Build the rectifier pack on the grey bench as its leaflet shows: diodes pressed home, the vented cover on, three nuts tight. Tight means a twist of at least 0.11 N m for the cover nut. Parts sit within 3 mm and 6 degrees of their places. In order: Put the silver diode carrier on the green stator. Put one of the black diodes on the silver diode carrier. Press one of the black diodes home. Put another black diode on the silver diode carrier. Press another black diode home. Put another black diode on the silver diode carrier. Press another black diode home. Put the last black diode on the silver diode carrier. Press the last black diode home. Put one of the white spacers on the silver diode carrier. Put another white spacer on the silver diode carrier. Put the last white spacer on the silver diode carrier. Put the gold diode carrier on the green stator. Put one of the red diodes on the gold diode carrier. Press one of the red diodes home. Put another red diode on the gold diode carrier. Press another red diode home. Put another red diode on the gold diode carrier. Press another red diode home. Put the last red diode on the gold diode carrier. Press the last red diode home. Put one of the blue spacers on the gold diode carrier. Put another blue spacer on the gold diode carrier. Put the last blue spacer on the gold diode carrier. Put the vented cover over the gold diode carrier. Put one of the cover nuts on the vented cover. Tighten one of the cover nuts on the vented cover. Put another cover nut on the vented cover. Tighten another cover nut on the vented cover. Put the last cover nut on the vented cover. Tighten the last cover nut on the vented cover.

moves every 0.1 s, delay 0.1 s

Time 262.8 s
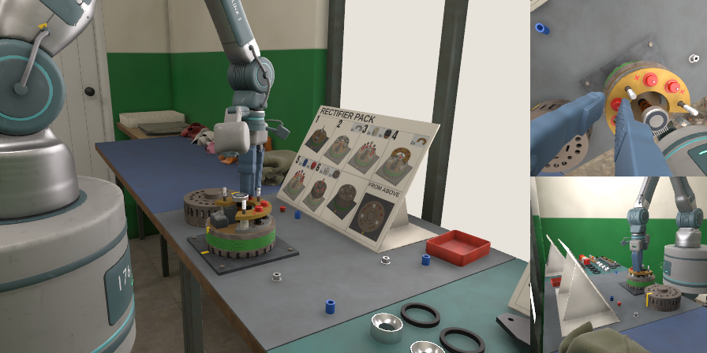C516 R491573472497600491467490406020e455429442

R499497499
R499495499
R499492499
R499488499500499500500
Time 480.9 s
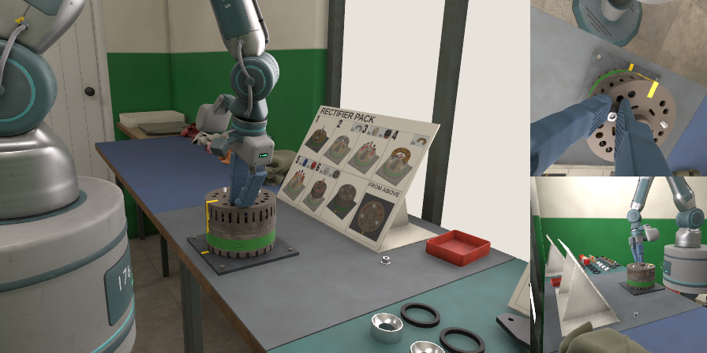C516 R487570448486597521448474581011e458422419

R499499499500502499500
R499499499500503499500
R499499499500499500500
hold
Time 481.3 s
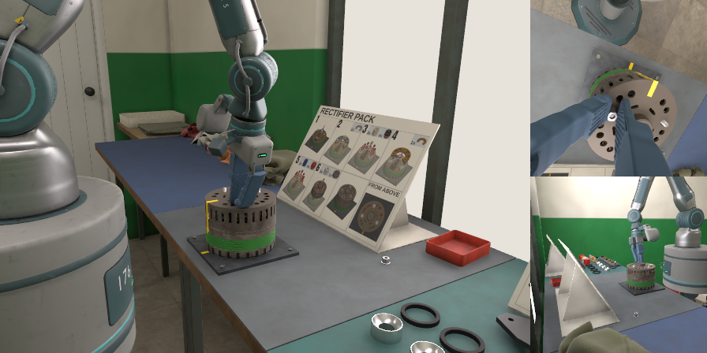C516 R487570448487597522449474582011e457421419

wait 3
R499499499500501500500
R499499499500502500500
R499499500500503500500
R499499500500503500500
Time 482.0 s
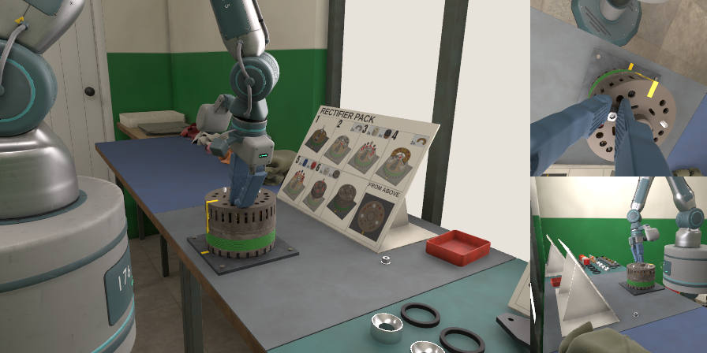C516 R487570448486597522448474582011e458422419

R499499500500503500500
hold
hold
R499499499500502500500
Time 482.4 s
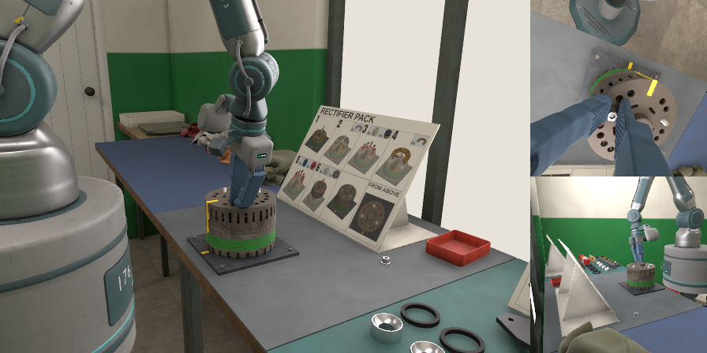C516 R487570448486597522451474583011e457421419

hold
hold
hold
R499499499500501500514
R499499499500501500505
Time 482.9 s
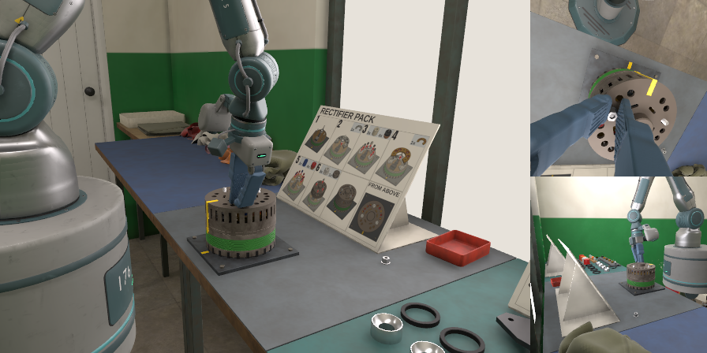C516 R487570448486596523452474584011e457421419

hold
hold
hold
hold
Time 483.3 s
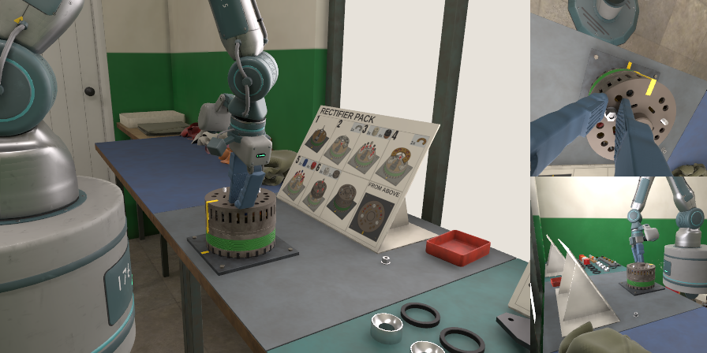C516 R487569448486596523452474584016e457421419

R500499499
R499498500
R499497500
R499495500
R499493500
R499491500
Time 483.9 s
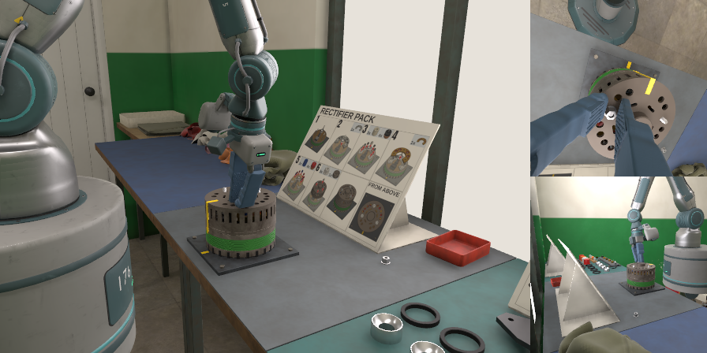C516 R487569449487596523453474584016e457421418

R501490500
R505490499
R509492498500499499500
R513494498499497499500
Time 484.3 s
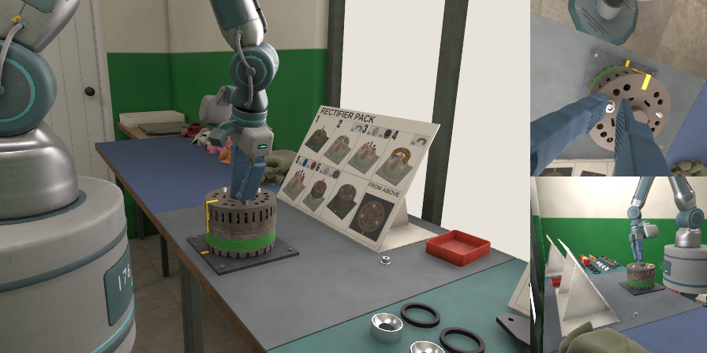C516 R488565449487597523452474584016e454419417

R518496498499496500500
R522497498500496500500
R526497497500495500500
R529497497499494499500
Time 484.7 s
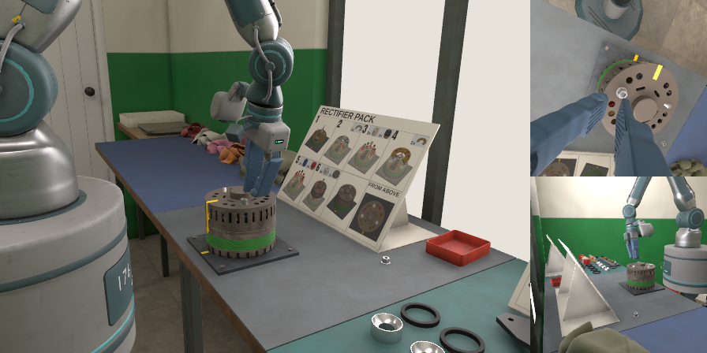C516 R496563448486597521448475582016e457421417

R533498497499494499500
R538499497499494499500
R542502497500493499500
R545505497500493499500
